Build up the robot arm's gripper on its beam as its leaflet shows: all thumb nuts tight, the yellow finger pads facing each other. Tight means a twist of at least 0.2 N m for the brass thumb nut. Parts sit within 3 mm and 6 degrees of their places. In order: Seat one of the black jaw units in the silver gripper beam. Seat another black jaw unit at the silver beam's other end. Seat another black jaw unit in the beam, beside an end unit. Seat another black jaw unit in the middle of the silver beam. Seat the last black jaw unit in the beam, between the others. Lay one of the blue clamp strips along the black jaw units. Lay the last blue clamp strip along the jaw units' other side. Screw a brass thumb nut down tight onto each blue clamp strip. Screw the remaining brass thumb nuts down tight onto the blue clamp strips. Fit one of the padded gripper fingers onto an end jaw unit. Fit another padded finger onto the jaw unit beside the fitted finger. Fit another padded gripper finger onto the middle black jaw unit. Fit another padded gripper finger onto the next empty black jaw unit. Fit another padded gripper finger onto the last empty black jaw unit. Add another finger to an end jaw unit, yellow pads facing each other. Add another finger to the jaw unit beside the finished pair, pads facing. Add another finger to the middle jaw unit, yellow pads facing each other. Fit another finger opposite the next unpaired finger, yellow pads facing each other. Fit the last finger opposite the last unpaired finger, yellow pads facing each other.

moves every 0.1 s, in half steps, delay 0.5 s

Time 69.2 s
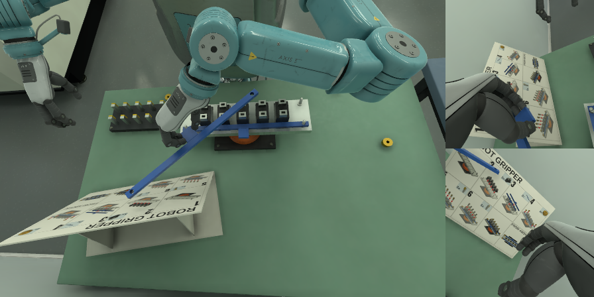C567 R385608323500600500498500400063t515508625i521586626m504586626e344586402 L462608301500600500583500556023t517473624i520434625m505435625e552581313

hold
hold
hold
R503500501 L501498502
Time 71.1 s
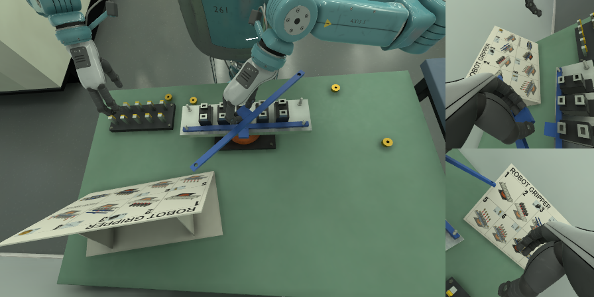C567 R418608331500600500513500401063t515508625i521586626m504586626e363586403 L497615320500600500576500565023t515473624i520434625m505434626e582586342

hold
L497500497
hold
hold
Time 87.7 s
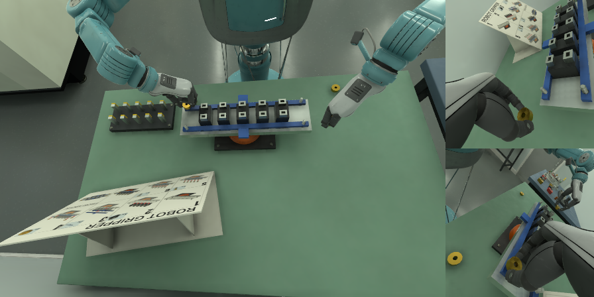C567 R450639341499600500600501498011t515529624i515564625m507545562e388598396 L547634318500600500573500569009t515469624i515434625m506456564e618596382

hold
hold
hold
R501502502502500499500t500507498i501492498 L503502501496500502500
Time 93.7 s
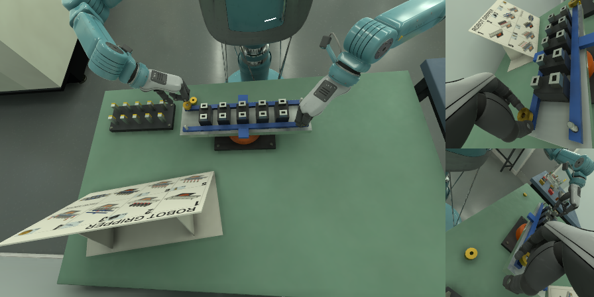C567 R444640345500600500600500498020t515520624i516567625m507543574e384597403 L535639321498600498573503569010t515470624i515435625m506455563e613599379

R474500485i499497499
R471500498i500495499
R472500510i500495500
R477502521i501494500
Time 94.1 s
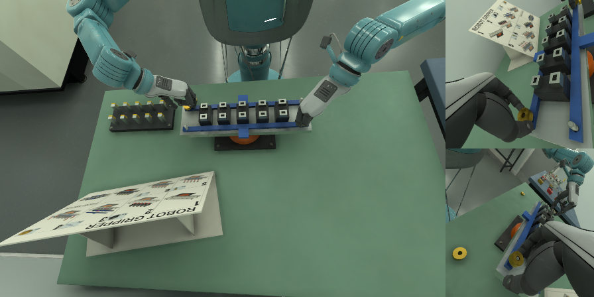C567 R447640339500600500600500498026t515520624i515579626m507543574e387599398 L535639321498600498573503569010t515470624i516435625m506455563e613599379

R484502529i502494500
R499502533i502496500
R512502532
R522502525
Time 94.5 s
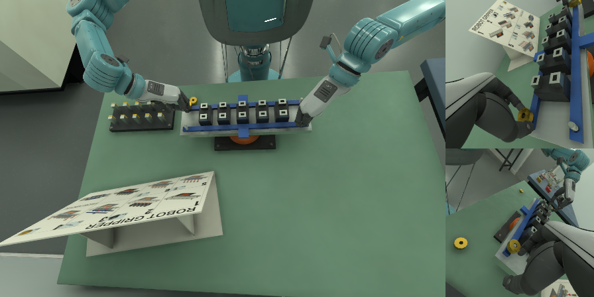C567 R442640337500600500600500497026t515520624i513578625m507543574e387599397 L535639321498600498573503569010t515470624i516435625m506455563e613599379

R528500514i500503500
R529500500i500503500
R531500491i499506501
R525500478i499508501
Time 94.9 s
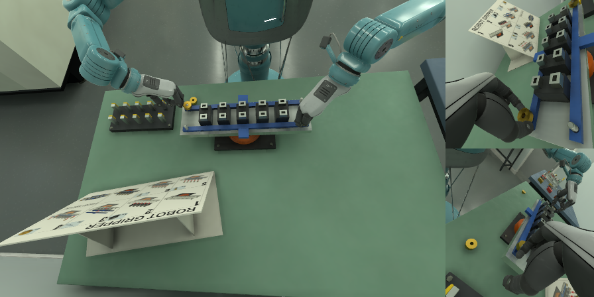C567 R439640342500600500600500497022t515520624i515569625m507543574e384598402 L535639321498600498573503569010t515470624i516435625m506455563e613599379

R516500471i498509501
R506500473i497508501
R501500487 Lt502491498i501509498
Ri499498500
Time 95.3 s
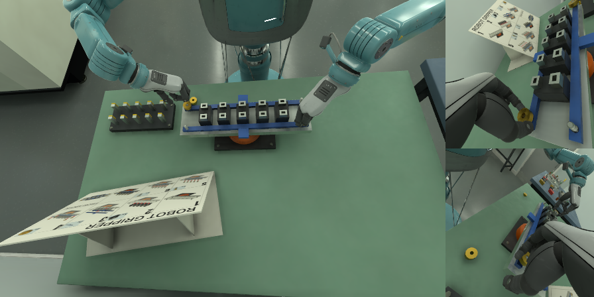C567 R444640345500600500600500498020t515520624i517567624m507543574e384598403 L535639321498600498573503569010t515470624i516435625m506455563e613599379

Ri500497500
Ri500496500
R497500493i500496500 Lt500495499i500505499
R490500483i500495499 L500502500t499500500i500501500
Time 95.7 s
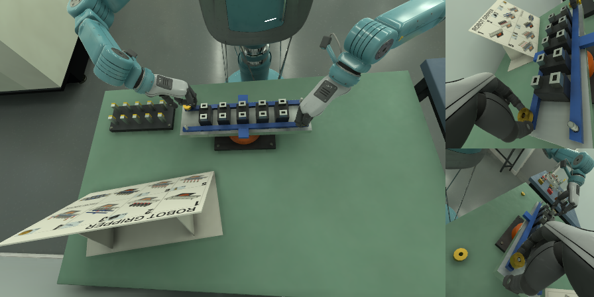C567 R447640341500600500600500498026t515520624i515578626m507543574e387599398 L535639321498600498573503569010t514470624i516435625m506455563e613599379

R483498477i501494499 L500504500t500501500i500499500
R477500482i501493499 Lt500502500i500499500
R471500493i501493499e495490504 L503502503502500499500t500502500i500498500
R469500505i501493499 L511500510503500497500t500503500i500497500
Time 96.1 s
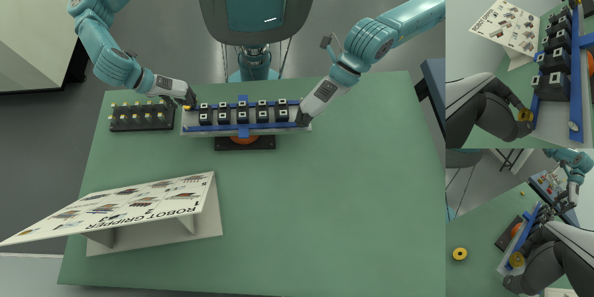C567 R447640341500600500600500498025t515520624i514577626m507543574e387599398 L535639321498600498573503569010t515470624i516435625m506455563e613599379

R474500516i501493499 L509498520505500496500t500507500i500493500m500501504
R481502526i502494500 L501498528503500497500i500494499m500502507
R491500530 L500500529m500501509
R504500533i501500500 L505500531
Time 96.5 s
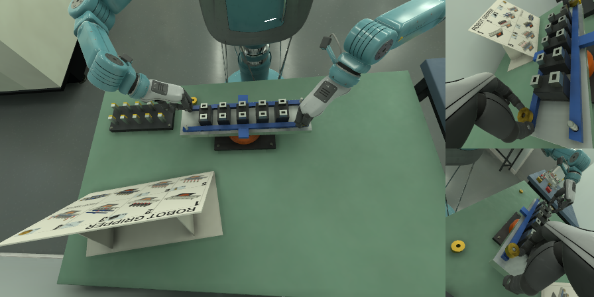C567 R444640337500600500600500498025t515520624i514576626m507543574e388599397 L535639321498600498573503569013t515472624i516433625m506455563e613599379

R516500526i500503500 L515500524i500503500m500499504
R523500518i499504500 L525500517i499504500m500499502
R529500507 L529502507i499506500m500500502
R531500497i499505501 L533502494i499506500m500500501
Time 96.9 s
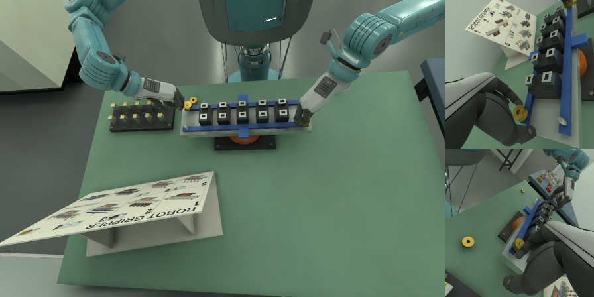C567 R439640340500600500600500497021t515520624i515569625m507543574e385598400 L536639325500600500573500569023t515478624i515422625m506457568e614598380

R528500483i499506501 L532502479i498506499
R520500471i499507501 L526502469
R511500471i498507501 L510502467i498499500
R502502479i498503500 L494500467i499497501
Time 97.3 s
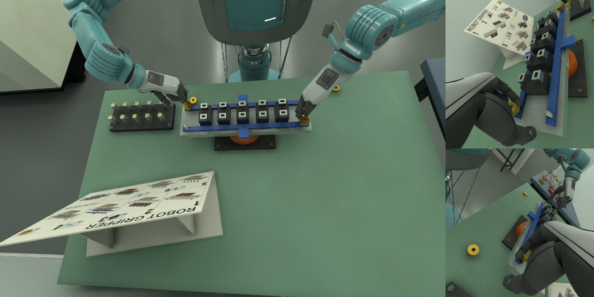C567 R442640345500600500600500497021t515520624i516569624m507543574e383598403 L539639330500600500573500568025t515479624i516422625m506456573e618599383

Ri498500500 L484500474
Ri499498500 L474500481i500495501
R500500500i500497500 L468500492i500495501
Ri500496499 L467500504i500495501
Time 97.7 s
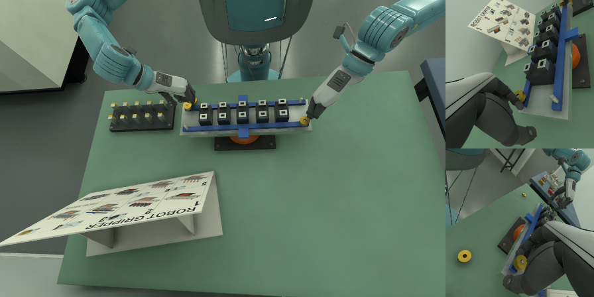C567 R447640342500600500600500498025t515520624i516576626m507543574e386599400 L544639327500600500573500569021t515479624i515429624m506457574e620598385

Ri501496499 L470500516i501496500
Ri501495499 L477500528
Ri501495500 L490500531i502503500
Ri501494500 L503502531i501505500
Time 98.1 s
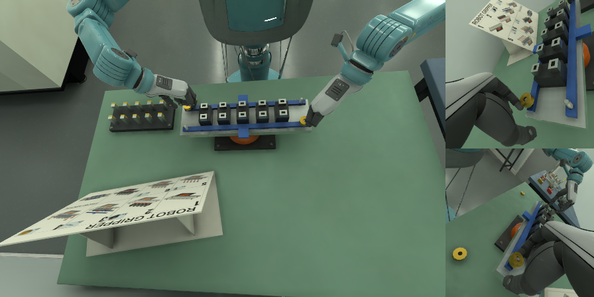C567 R447640341500600500600500498026t515520624i514578626m507543574e387599398 L541639322500600500572500569021t515479624i514429625m506457574e617598382

Ri501493500 L514502527i501506499
R498500501 L524502520i500508499
Ri501492499 L530500509i500509499
L533500494i499507499
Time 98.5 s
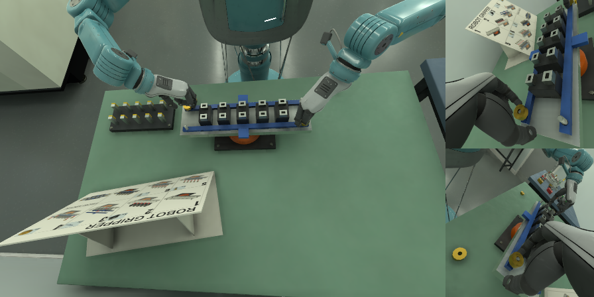C567 R447640341500600500600500497025t515520624i514577625m507543574e387599398 L536639325500600500573500569025t515479624i515421626m506457574e614599380

Ri501492499 L529500481i499505499
Ri501491499 L521500473i499501500
L509500470i499498501
Ri502491499 L496500471i499496501e486494484
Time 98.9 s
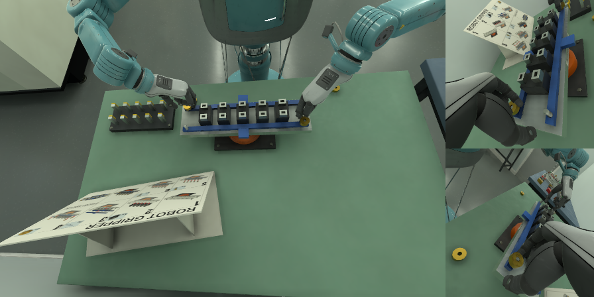C567 R447640341500600500600500497025t515520624i514576626m507543574e387599398 L539639330500600500573500568024t515480624i516424625m506457574e618599383

L484500474i499494501
L475500483i499494501
Ri501491498 L469500494i499493501
L466500506
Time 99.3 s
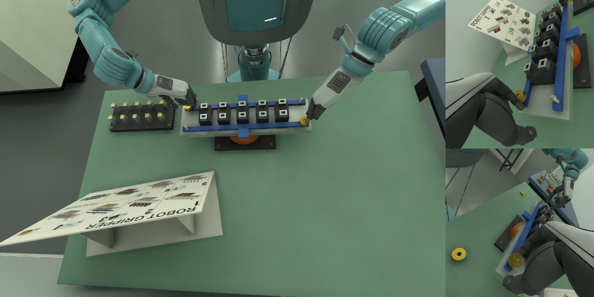C567 R448640341500600500600500497024t515520624i515575626m507543574e387599398 L544639326500600500573500569020t515479624i516432624m506457574e620599385

L470500517i501496500
L476500526
L488500532i502503500
Ri501490498 L501502532
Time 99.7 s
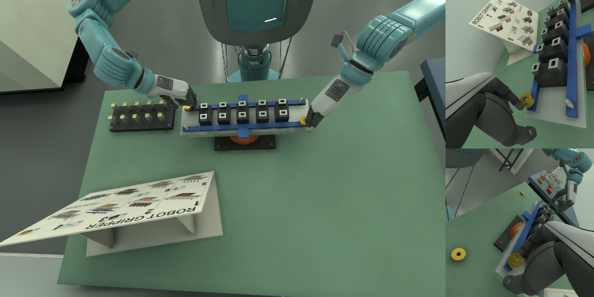C567 R448640340500600500600500497024t515520624i515574626m507543574e387599398 L541639321500600500572500569022t515479624i515429625m506457574e617598382

L514500527i501506499
L524502520i500508499
Ri501489498 L530502509i500509499
L533500496i499507499
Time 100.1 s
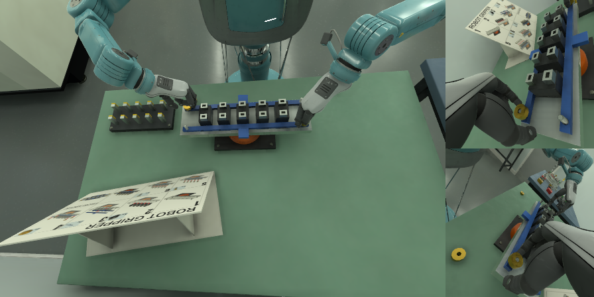C567 R448640341500600500600500497024t515520624i515575625m507543574e387599398 L536639325500600500573500569026t515479624i515421626m506457574e614599380

L531500482i499505499
L521502473i498500500
Ri502489499 L507502471i499498500
L496500471i499496501
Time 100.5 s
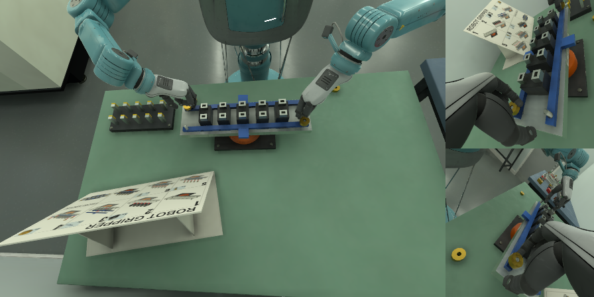C567 R448640341500600500600500497024t515520624i515575625m507543574e387599398 L539640330500600500573500568024t515480624i516424626m506457574e618599383

L484500474i499494501
Ri502489498 L474500481i499493501
L468500492i499492501
L466500506
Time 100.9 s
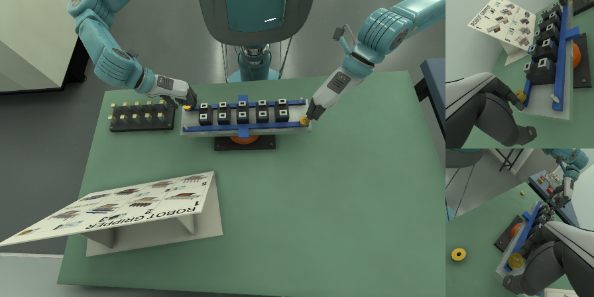C567 R448640341500600500600500498024t515520624i515574625m507543574e387599398 L544640326500600500573500569020t515480624i516432624m506457574e620598385

Ri501489498 L469500518i500495501
L475500528i501499500
L490500531i501502500e509494505
L502500530i501504500
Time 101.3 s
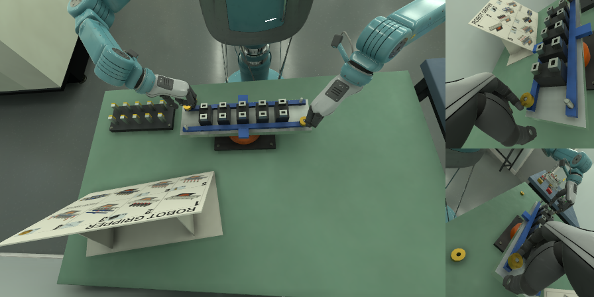C567 R448640341500600500600500497024t515520624i516573626m507543574e387599398 L541640321500600500572500569021t515479624i515429625m506457574e617599382

L514500527i501506500
L524500520i501509499
L530500509i501510499
L533500494i500510499
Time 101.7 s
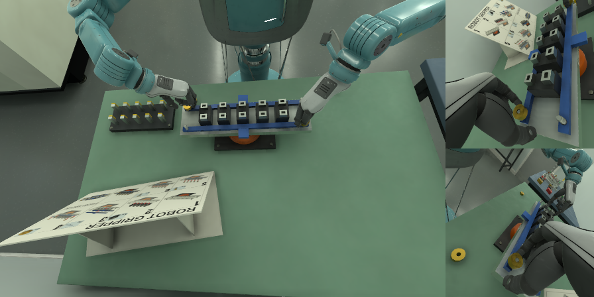C567 R448640341500600500600500497024t515520624i515574626m507543574e387599398 L536640325500600500573500569026t515479624i514421626m506457574e614600380

L530500483i499506499
L521500473
Ri501488497 L509500470i499499500
L496500471i499496501
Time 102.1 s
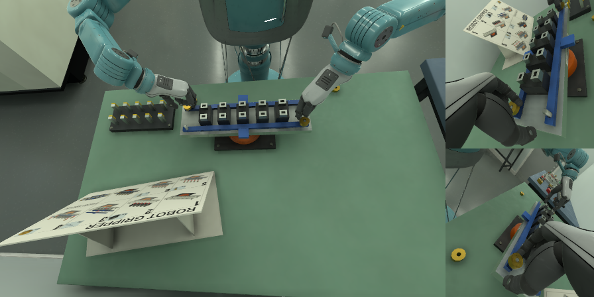C567 R448640341500600500600500497024t515520624i515574626m507543574e387599398 L539640330500600500573500568025t515480624i516423626m506457574e618599383

L485500476i499495501
L475500483i499494501
L466500493i499493501
Ri501489498 L465500505
